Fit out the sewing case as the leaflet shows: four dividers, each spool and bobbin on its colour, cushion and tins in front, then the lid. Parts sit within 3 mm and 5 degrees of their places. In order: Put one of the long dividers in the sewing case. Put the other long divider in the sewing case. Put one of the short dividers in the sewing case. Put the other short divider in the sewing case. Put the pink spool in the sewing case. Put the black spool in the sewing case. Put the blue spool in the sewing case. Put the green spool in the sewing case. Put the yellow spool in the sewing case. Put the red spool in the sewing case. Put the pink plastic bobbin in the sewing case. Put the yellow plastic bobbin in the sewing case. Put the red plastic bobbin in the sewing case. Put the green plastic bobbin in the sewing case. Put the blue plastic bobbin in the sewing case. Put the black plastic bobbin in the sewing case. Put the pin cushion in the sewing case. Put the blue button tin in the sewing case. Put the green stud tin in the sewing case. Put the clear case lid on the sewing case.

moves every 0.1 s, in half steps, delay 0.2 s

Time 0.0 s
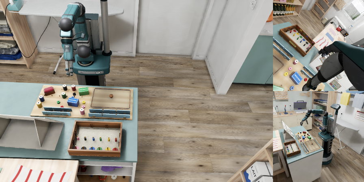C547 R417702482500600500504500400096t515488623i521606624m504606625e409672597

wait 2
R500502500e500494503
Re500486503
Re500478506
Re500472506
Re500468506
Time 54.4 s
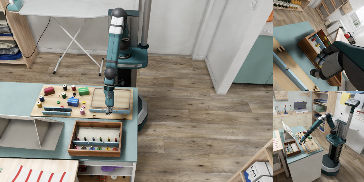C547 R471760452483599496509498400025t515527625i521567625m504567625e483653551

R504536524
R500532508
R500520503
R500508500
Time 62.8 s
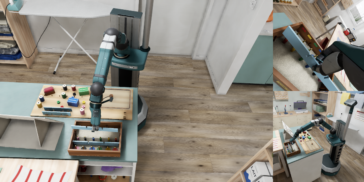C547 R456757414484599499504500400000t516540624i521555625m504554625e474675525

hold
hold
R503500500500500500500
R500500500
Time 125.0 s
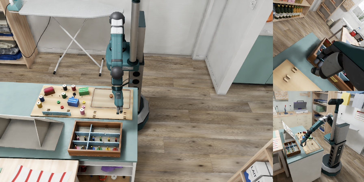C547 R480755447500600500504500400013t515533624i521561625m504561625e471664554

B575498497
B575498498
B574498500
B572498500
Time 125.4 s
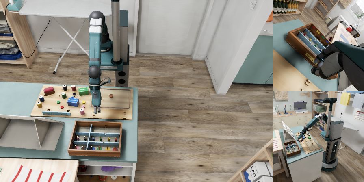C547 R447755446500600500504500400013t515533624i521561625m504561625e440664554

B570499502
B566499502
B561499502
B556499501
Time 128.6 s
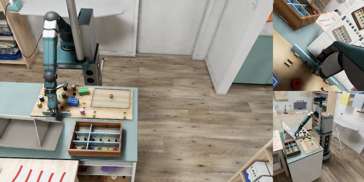C547 R387772452500600500503500400013t515533624i521561625m504561625e380666551

Rt500504500i500496500m500495500
hold
Ri500495500m500494499
Rt500503500i500495500m500494499
Rt500503500i500495500m500495500
Rt500499500i500495500m501500500
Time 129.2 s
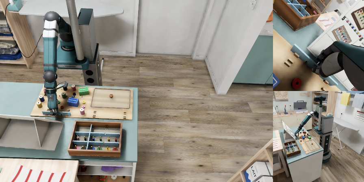C547 R387772452500600500503500400004t515537624i521556625m504555625e380666551

Rt501505498i500497498m501499499
Rt501513495i499493496m500497497
Rt502519493i499490495m500495497
Rt502517494
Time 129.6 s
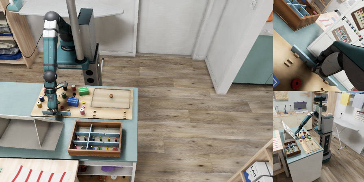C547 R387772452500600500503500400001t515537624i521554625m504554625e380666551

hold
R501494501t502514495m500494498
R501486501i499489495
R500474500
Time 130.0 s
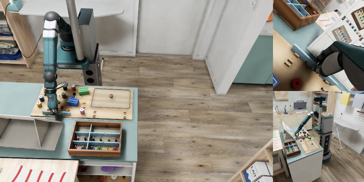C547 R387772452500600500503500400000t515539623i521554625m504554625e380666551

R499462499
R499450504
R500438511
R501440524
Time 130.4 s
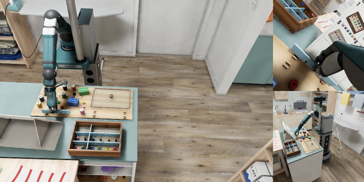C547 R387765452500600500503500400000t515539624i521554625m504553625e379663554

R501450538
R501462544
R500470542
R500478534
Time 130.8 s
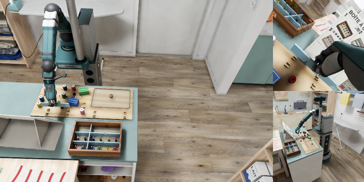C547 R387754459500600500503500400000t515539624i521554625m504553625e379657564

R498486524
R499492513t501515494i499490496
hold
hold
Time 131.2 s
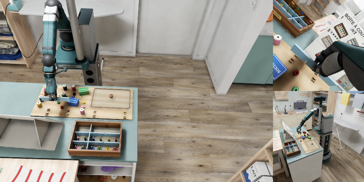C547 R386751464500600500503500400000t515539624i521554625m504553625e379654569

hold
B498500500
B493500501
R501500501 B485500501
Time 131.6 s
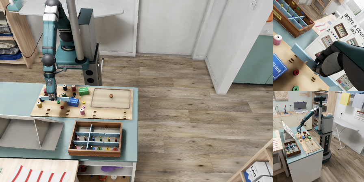C547 R387751464500600500503500400000t515539623i520554625m504553625e379654569

B477500500
B469500500
B462500500
B455500501
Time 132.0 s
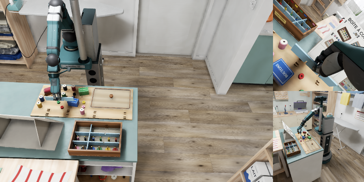C547 R396751464500600500504500400000t515539623i520554625m504553625e388654569

B448500501
B442500502
Rt501514495m501494497 B438500503
B434500505
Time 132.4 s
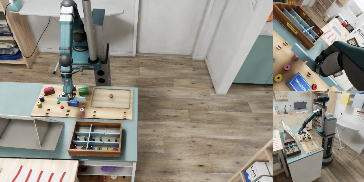C547 R418751464500600500505500400000t515539623i520554625m504553625e409654569

B430500505
B427500505
B425500505
B425500506
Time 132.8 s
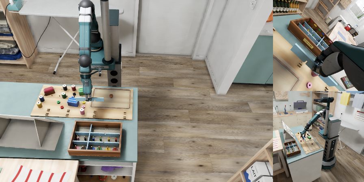C547 R448751465500600500506500400000t515539623i520554625m504553625e438654570

B425500505
B426500505
B428500505
B431500506
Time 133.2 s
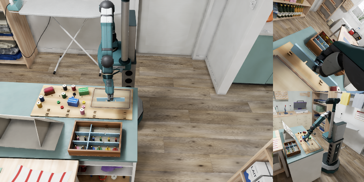C547 R481751466500600500507500400000t515539623i520554625m504553625e470654571

B435500505
B440500504
B445500504
B451500504
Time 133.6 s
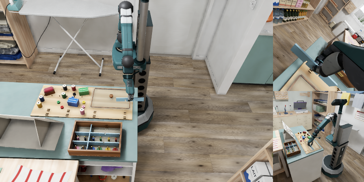C547 R511751468500600500509500400000t515539623i520554625m504553625e498654572

B457500503
B464500502
B472500502
B480500502
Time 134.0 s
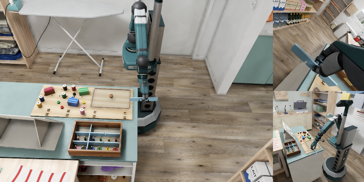C547 R530751469500600500509500400000t515539623i520554625m504553625e517654573

B488500501
hold
B497500496
B495500490
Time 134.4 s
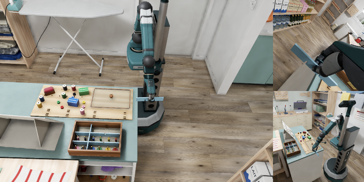C547 R537751469500600500510500400000t515539623i520554625m504553625e523654574

B491500482
B487500475
B483500469
R500500500t500514495m500493496 B480500463
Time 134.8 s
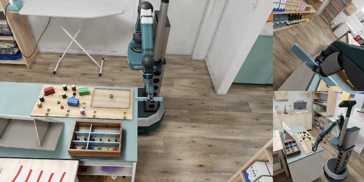C547 R533751470500600500505500400000t515539623i520554625m504553625e524654575

R500500500 B477501456
B474501449
B471501445
B468502441
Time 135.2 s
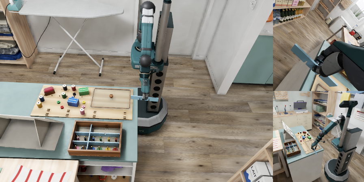C547 R525751471500600500493500400000t515539624i520554625m503553625e529654576

R499500501 B465502434
B462502430
B460502427
B458503423
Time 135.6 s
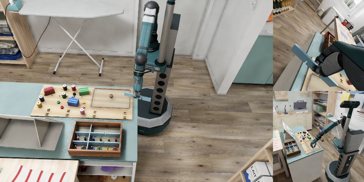C547 R513751475500600500475500403000t514539624i520554625m503553625e536654577

B457503419
B456503417
B454504414
R499498501500502500500 B453504412
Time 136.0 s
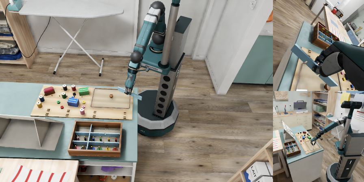C547 R500751482500600500454500411000t514539624i520554625m503553625e546654577

B452504412
B452504412
B452504411
B452504412
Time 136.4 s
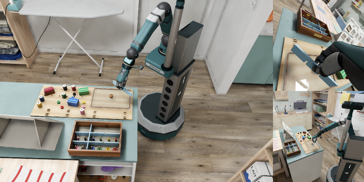C547 R488751494500600500432500427000t514539624i520554625m503553625e556654574

B453504413
B454504414
B455504416
B455504420
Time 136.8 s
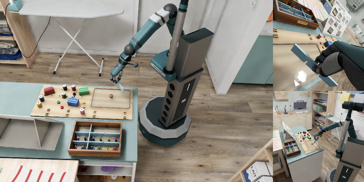C547 R478751509500600500416500446000t514539624i520554625m503553625e565654569

B457504423
B459503426
R499500501 B462503430
B464503434
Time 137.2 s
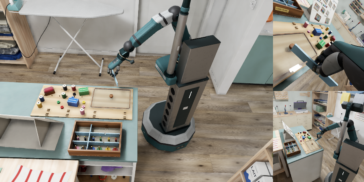C547 R474751524500600500406500467000t514539624i520554625m503553625e572654562

R500500500 B466503438
R500500500 B469503444
B472502450
R500500500 B475502456
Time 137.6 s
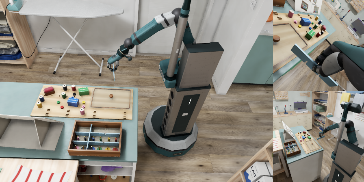C547 R473751536500600500401500485000t514539624i520554625m503553625e576654556

B478502461
B481502466
R500500500 B485501473
B489501480
